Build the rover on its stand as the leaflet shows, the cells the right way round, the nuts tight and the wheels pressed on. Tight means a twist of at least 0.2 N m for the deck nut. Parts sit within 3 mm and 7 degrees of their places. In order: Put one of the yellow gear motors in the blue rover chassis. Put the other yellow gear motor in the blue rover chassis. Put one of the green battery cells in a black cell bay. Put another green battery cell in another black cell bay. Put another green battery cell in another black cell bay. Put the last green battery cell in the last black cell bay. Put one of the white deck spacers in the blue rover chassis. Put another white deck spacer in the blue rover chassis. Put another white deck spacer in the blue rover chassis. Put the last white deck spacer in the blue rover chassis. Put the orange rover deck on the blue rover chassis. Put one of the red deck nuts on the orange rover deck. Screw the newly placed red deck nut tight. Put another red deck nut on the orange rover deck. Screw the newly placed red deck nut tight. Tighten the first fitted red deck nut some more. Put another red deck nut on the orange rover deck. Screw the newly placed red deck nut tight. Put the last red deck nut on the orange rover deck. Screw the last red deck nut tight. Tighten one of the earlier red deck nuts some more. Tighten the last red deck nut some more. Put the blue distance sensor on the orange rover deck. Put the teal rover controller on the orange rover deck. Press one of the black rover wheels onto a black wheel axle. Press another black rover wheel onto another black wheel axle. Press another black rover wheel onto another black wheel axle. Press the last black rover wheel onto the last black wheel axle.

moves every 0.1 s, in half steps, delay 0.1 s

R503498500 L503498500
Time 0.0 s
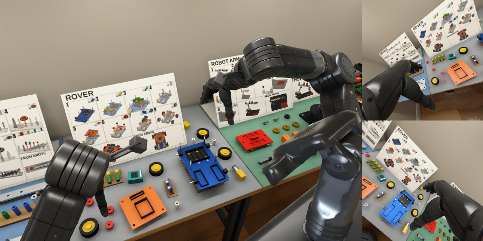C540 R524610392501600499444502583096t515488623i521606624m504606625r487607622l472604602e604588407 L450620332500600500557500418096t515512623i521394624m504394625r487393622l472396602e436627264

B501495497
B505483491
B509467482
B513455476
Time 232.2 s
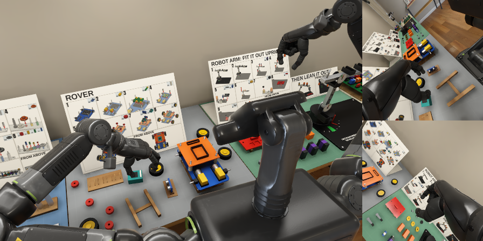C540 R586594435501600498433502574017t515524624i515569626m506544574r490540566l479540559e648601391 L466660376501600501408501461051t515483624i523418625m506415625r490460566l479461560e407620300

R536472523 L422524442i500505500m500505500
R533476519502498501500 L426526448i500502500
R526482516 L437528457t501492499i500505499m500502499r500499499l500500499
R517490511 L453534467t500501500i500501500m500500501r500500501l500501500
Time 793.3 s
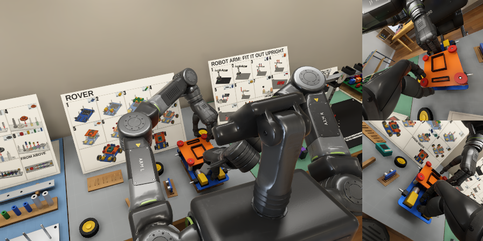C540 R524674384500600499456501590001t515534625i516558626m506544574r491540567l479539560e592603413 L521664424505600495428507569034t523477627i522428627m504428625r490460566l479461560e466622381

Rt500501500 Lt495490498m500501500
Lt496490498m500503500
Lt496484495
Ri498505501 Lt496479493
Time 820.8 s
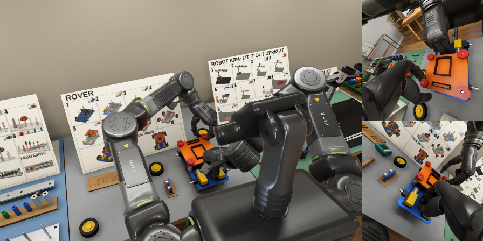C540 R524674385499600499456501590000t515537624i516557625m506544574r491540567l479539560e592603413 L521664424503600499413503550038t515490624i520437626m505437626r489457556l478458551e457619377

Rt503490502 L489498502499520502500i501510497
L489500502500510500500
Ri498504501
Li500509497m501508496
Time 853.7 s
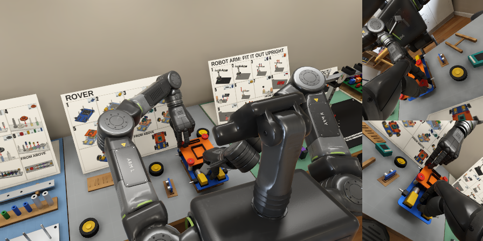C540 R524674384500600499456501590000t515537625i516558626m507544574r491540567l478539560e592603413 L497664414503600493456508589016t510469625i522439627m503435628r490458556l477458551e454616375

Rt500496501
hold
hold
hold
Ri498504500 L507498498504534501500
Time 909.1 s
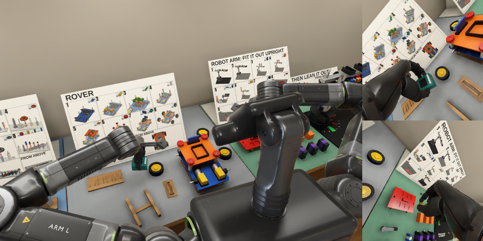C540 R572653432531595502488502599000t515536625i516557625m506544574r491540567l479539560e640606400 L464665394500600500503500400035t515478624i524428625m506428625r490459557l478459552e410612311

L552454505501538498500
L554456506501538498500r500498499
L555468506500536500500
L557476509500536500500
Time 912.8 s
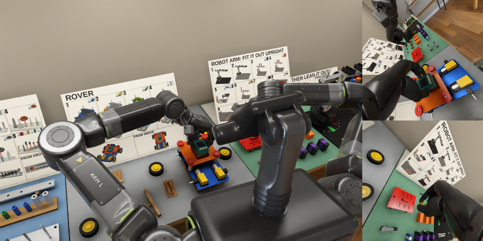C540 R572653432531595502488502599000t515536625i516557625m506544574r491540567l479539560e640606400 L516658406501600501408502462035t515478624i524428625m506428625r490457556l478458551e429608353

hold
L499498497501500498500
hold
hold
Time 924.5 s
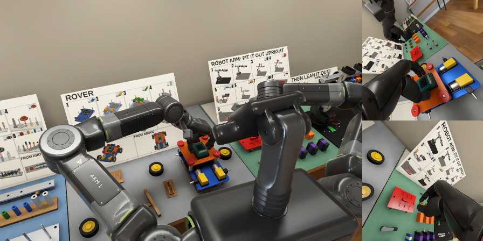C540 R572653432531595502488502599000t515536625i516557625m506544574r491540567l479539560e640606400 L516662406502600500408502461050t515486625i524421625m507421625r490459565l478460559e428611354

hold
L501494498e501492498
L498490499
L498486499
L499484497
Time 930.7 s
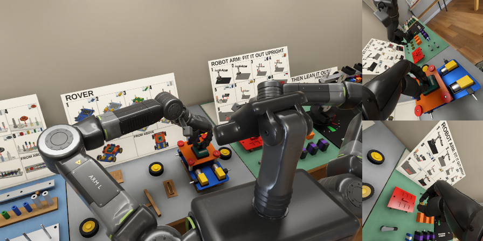C540 R572653432531595502488502599000t515536625i516557625m506544574r491540567l479539560e640606400 L517658406503600501408504461008t515465624i524443625m506442625r490460566l479461560e428610353

L499508497i500500499
L499506497t501500500i499504499m500496503
L496502499
L496498499t501499500
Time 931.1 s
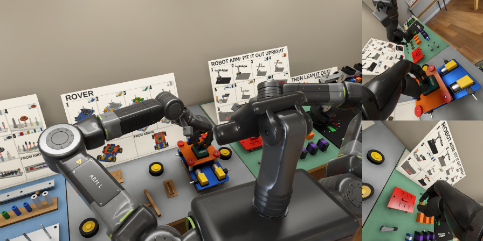C540 R572653432531595502488502599000t515536625i516557625m506544574r491540567l479539560e640606400 L517658406503600501408503461010t514465624i524438626m506442625r490460566l479461560e429610353

L496496499m500495502
L499494497i500501500e501490498
Re501498498 L499492497
L501494496m500501500
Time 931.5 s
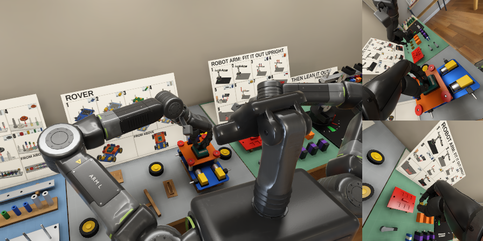C540 R572653432531595502488501599000t515536625i516557625m506544574r491540567l479539560e640606400 L516658406502600500408502461010t515464624i524441625m506439627r490460566l479461560e428609353

Lm500503499
Lm500504498
hold
hold
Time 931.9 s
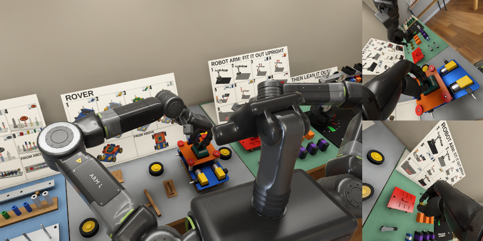C540 R572653432531595502488501599000t515536625i516557625m506544574r491540567l479539560e640605399 L516657406502600500408502461008t515464624i524442625m506440626r490460566l479461560e429608353

Lt500506500i500495500m500495500
Lt500511500i500489500m500489500
Lt500516500i500484500m500484500
Lt500517500i500483500m500484500
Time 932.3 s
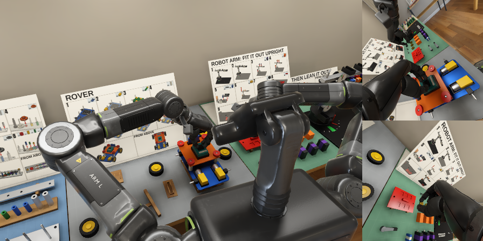C540 R572653432531595502488502599000t515536625i516557625m506544574r491540567l479539560e640605399 L516657406502600500408502461017t515469625i524437625m506437625r490460566l479461560e429608353

Li500489500
hold
hold
hold
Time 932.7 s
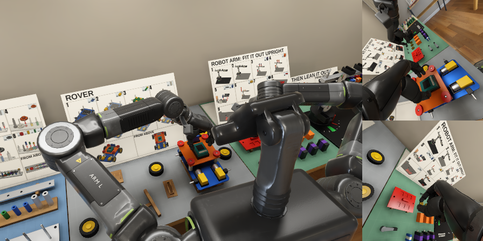C540 R572653432531595502488502599000t515536625i516557625m506544574r491540567l479539560e640605399 L516657406502600500408502461049t515485625i524421625m506421625r490460566l479461560e429608353

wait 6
L498502499
L498506499
L498508499
L499510497
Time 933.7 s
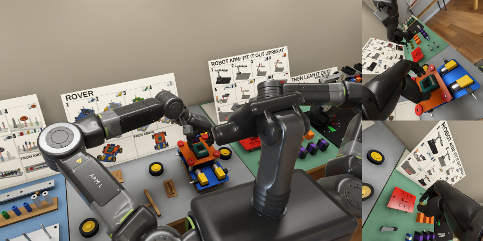C540 R572653432531595502488502599000t515536625i516557625m506544574r491540567l479539560e640605399 L516658406502600500408502461050t515486625i524421625m506421625r490460566l479461560e429608353

L500510496
L500510496
L500508496
L501508498
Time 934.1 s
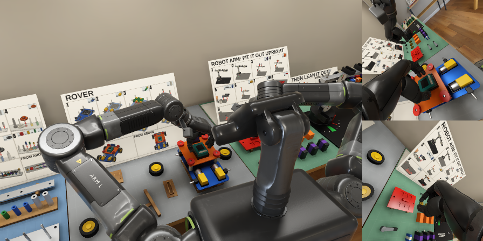C540 R572653432531595502488502599000t515536625i516557625m506544574r491540567l479539560e640605399 L516660406502600500408502461050t515486625i524421625m506421625r490460566l479461560e428609353

L501506498
hold
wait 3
Lt500493500i500505500m500505500
hold
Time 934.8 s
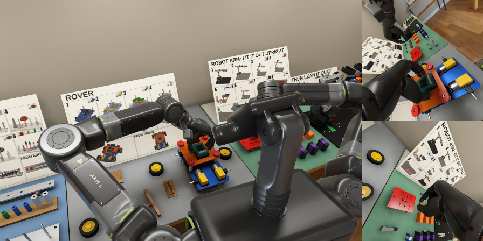C540 R572653432531595502488502599000t515536625i516557625m506544574r491540567l479539560e640605399 L516662406502600500408502461050t515486625i524421625m506421625r490460566l479461560e428610354

Li500505500m500505500
Lt500495500i500505500m500505500
Lt500501500i500505500m500505500
Lt500500499i500501500m500501500
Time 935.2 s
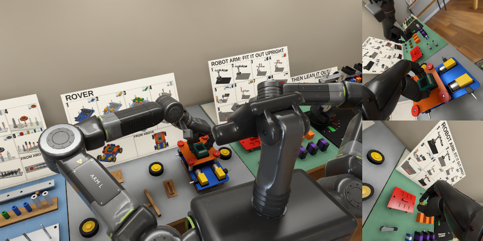C540 R572653432531595502488502599000t515536625i516557625m506544574r491540567l479539560e640605399 L516662406502600500408502461038t515480625i524427626m506427625r490460566l479461560e428610354

Lt500494499i500502499m500502499r500500499l500500499
Lt501487498i499504499m500504499r500500497l500500497
Lt501484497i499507499m500506498
Li499507499r500500497
Li499508499m500508498r500500497l501500498
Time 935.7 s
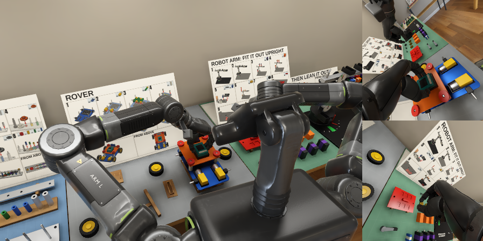C540 R572653432531595502488502599000t515536625i516557625m506544574r491540567l479539560e640605399 L516662406502600500408502461035t515478624i524428626m506427625r490460563l479461557e428610354

Lt501486497l501499498
Lr500500497l500499498
Lr500500497l500500498
hold
Lr500499497l500500498
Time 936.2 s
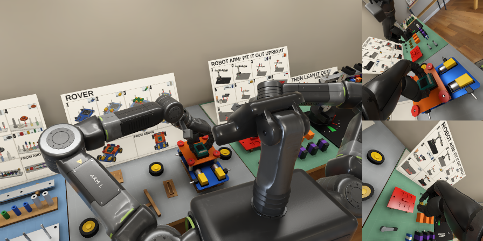C540 R572653432531595502488502599000t515536625i516557625m506544574r491540567l479539560e640605399 L516662406502600500408502461035t515478624i523428626m507428625r490460559l479460554e428610354

hold
L499496497
Lm499507498r500499499l500499499
hold
L499494497
L501492498r499499499l500499499
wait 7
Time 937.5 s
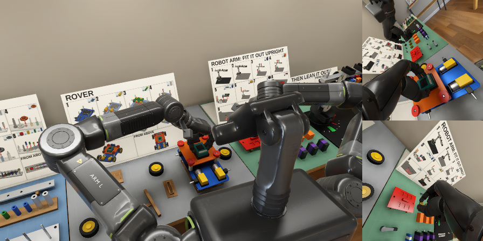C540 R572653432531595502488502599000t515536625i516557625m506544574r491540567l479539560e640605399 L516661406502600500408502462035t515478624i523428626m506428625r490458556l478458551e428610354

L499494497
L498498499
L498500499
hold
L498500499
hold
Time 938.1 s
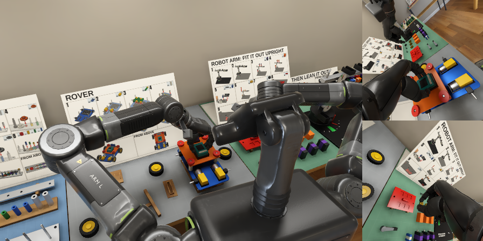C540 R572653432531595502488502599000t515536625i516557625m506544574r491540567l479539560e640605399 L516662406502600500408502462035t515478624i523428626m506428625r490458556l478458551e428610354

hold
Lt500493499i500504499m500504499
Lt499500500i499500500m500501500
Lt500501500i500499500m500499500
Lt500501500i500498500m500498500
L499500497t500502500i500498500m500497500
Lt500503500i500497500m500497500
Lt500506500i500494500m500495500r500500503l501502502
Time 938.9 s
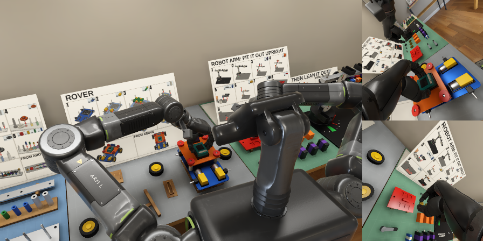C540 R572653432531595502488502599000t515536625i516557625m506544574r491540567l479539560e640606399 L516662406502600500408502461041t515481625i523426626m506425626r490458556l478458551e428610354

Li500495500r500501504l500501503
Lt500503500r501503504l501502506
Lr500501505l500500504
Ll500501502
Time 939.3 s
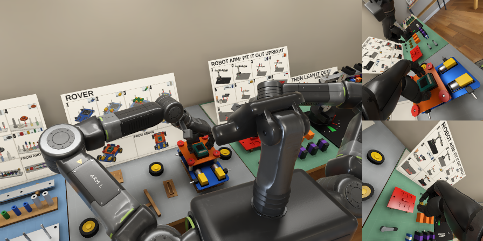C540 R572653432531595502488502599000t515536625i516557625m506544574r491540567l479539560e640605399 L516662406502600500408502461050t515486625i523420626m506421626r490460560l479460555e428610354

Lr500500504l500500502
Lr500500502
Lr500500502
Lr500500502l500500501
hold
L499494497l500500501
L499488497
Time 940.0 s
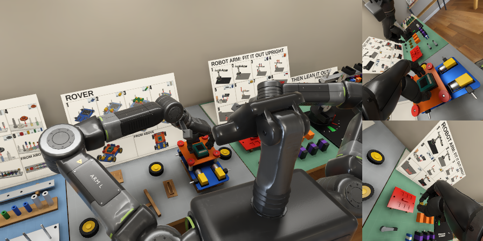C540 R572653432531595502488502599000t515536625i516557625m506544574r491540567l479539560e640605399 L516662406502600500408502461051t515486625i523420626m506421626r490460566l478460558e428610354

L498480499l501501501
L496474499
L494468500
L493468497502498501500
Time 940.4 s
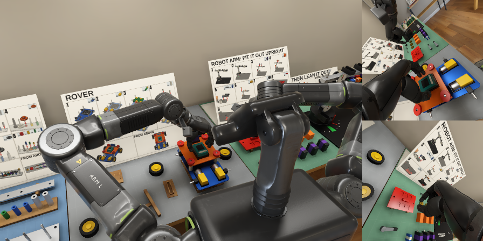C540 R572653432531595502488502599000t515536625i516557625m506544574r491540567l479539560e640605399 L516659406502600500408502461051t515486625i523420626m506421626r490460566l479461560e428610353

L494478498
hold
hold
hold
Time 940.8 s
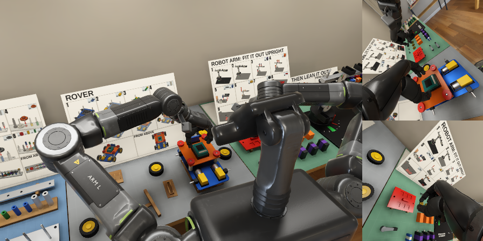C540 R572653432531595502488502599000t515536625i516557625m506544574r491540567l479539560e640605399 L515655406502600501408502461051t515486625i523420626m506421626r490460566l479461560e428608352

Rt500499500i500503501m500500501 L499498497
Rt500489502i500515503m500501512
Rt500472502i503531502m499514534
Rt500459499i506537500m499537546
Rt500462496i506533496m500557537
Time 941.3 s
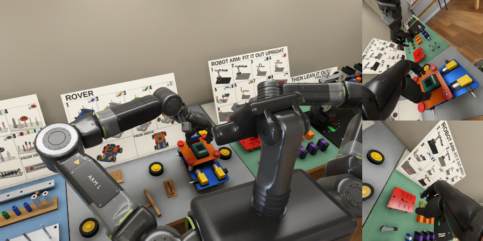C540 R572653432531595502488502599030t515519627i517579628m505548598r491540567l479539560e640605399 L515655406502600501408502461051t515486625i523420626m506421626r490460566l479461560e428608352

Ri506520496m501544518
Rm501526502
Rm501512499
hold
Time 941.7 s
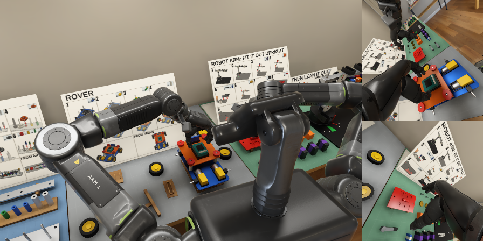C540 R572653432531595502488502599096t515488623i524602625m506600625r491540567l479539560e640605399 L515655406502600501408502461051t515486625i523420626m506421626r490460566l479461560e428608352

R490502494t500510501i500497500m500493500 L496496499500496500500t500504500i500496500m500496500
R465512484i500491500m500487500 L484492496502488501500t500510500i500490500m500490500
R447520477t500509501i500491500m500487500 L471488493505478504500t500511500i500490500m500489500e486476469
R447520477t500507501i500494499m500495501 L459488490507472505500
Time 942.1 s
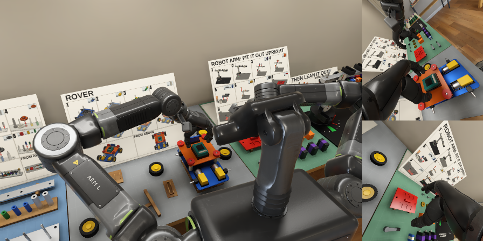C540 R568655431531595502488502599083t515497624i524595627m506595625r491540567l479539560e638605401 L513654406501600502410502456063t515492625i523414626m506414626r490460566l479461560e427607351

R460514482t500506501i500504500m500498501r499500499 L452490490506468507500
R470512484t501515501i500500501m500494500r499500498l500500498 L451494488506466507500t500501500
R471510487t500502500i500498500m500499500r499500500l500499500 L453492488506464507500e484474453
R468512488t500506500m500497499r500500499l500500499 L454494491508464507500
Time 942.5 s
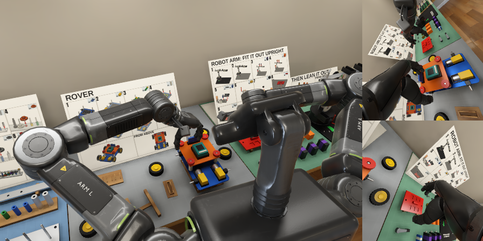C540 R560658427531595502488502599069t515507625i524595627m506589625r490540565l479540559e629604405 L504653405496600506422501438073t515497625i523410626m506409626r490460566l479461560e423603342

R468512488t500494499i500497499m500502500r500500501l500500501 L453496493508466507500
R468512488500498500500i500499499 L452500492505466508500
R470512488m500502500 L453504493505466508500
R473512487t500498500 L455512493505466508500e496488477
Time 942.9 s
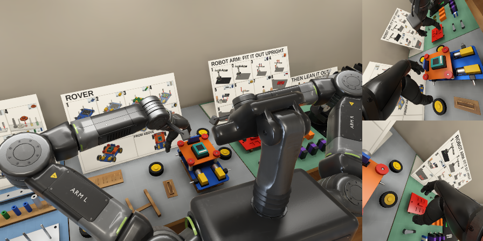C540 R554661425531595502488502599071t515504624i524590625m506590625r490540566l479539559e622604408 L494653404490599508439501421073t515497625i523410626m506409626r490460566l479461560e421599334

R475514488 L459520495507466509500
R475518488 L462532494504468512500
R475522488 L464538495504468512500
R475522488e467500509 L465542495504466512500
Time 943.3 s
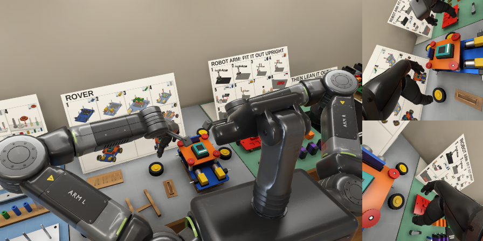C540 R549664423531595502488502599073t515503624i524591625m506591625r490540566l479539560e615604411 L485657403482598509458500409073t515497625i523410626m506409626r490460566l479461560e420598331

R476520489 L467540496504466512500
R476518491 L467538496504468512500
R478514491 L471532497505472510500
R484510492 L480524497503480508500e507498516
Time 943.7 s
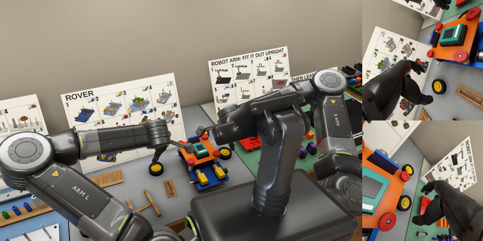C540 R544669422531595502487502599073t515503624i524591625m506591625r490540566l479539560e609605412 L478666402473596506479500402073t515497625i523410626m506409626r490460566l479461560e421599334

R490504494 L489514496502488505500
hold
hold
hold
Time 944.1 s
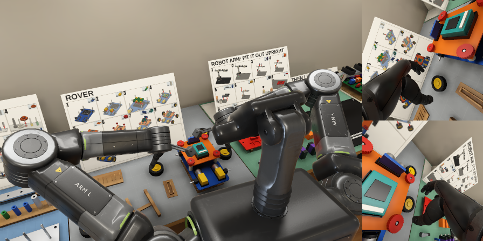C540 R542670421531595502488502599073t515503624i524591625m506591625r490540566l479539560e605605413 L475668402470595505487501401073t515497625i523410626m506409626r490460566l479461560e422598336

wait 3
L500498500 B499500500
R499498502 L499498504 B498499501
R498498506 L499498508 B496499501
R498498510 L498498510 B494499502
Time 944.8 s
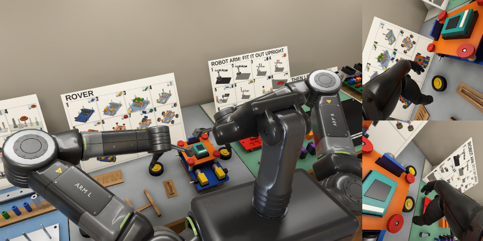C540 R541670421531595502487502599073t515503624i524591625m506591625r490540566l479539560e606605413 L475668402470595505487501401073t515497625i523410626m506409626r490460566l479461560e422599335

R498498512502502501500 L497498514 B492499502
R498496512 L496498516 B492498503
R496498516500502500500 L495496519500502500500 B491497503
R496498520 L496498522 B489497503
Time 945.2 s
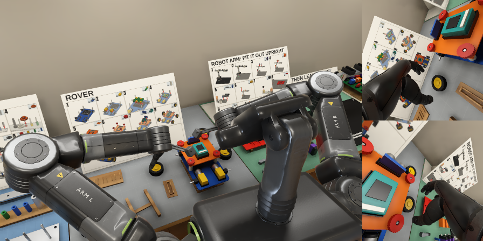C540 R541670421531595503488501599073t515503624i524591625m506591625r490540566l479539560e606606411 L475668402470595505488501401073t515497625i523410626m506409626r490460566l479461560e423599333

R496500522 L495498524 B487497503
R494496521502502501500 L494496526500502500500 B487497503
R493496523 L491496527 B486497504
R491498527 L492498531500502500500 B485497505
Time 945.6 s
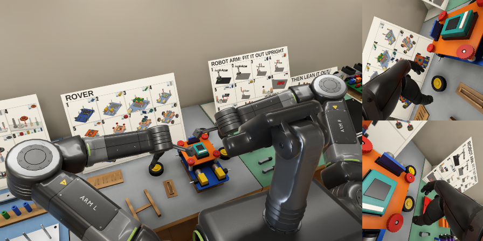C540 R542670421531595503488501599073t515503624i524591625m506591625r490540566l479539560e607606407 L476668402470595505487501401073t515497625i523410626m506409626r490460566l479461560e426600329

R492500529500502500500 L491500533 B484496505
R492498529 L491496533502502501500e508498512 B484496505
R492498529 L491496533 B483496504
R492498529500502500500 L490496535502504501500 B483496505
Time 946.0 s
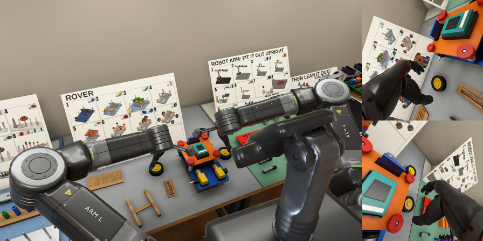C540 R542670421531595502488501599073t515503624i524591625m506591625r490540566l479539560e608607403 L476669402469595505487501401073t515497625i523410626m506409626r490460566l479461560e430600324

R492496529 L490498535 B483496505
R492498529502502501500e491500501 L490498535500502500500 B483496505
R491498531502502501500 L489498535500502500500 B482496505
R491498531 L489498535 B483496505
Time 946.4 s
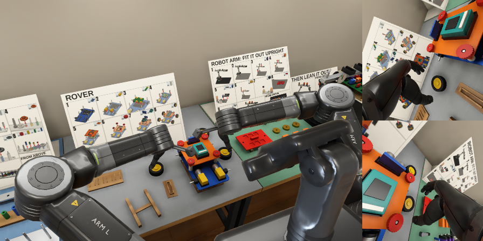C540 R542670421531595503488501599073t515503624i524591625m506591625r490540566l479539560e609608398 L476669402469595505487501401073t515497625i523410626m506409626r490460566l479461560e435601319

R492496529500502500500 L492496534 B483496505
R491498529499502502500 L491498535500502500500 B484496505
R492498527499502502500 L492498533 B484496505
R493498525502502501500 L491496529e510500516 B485496504
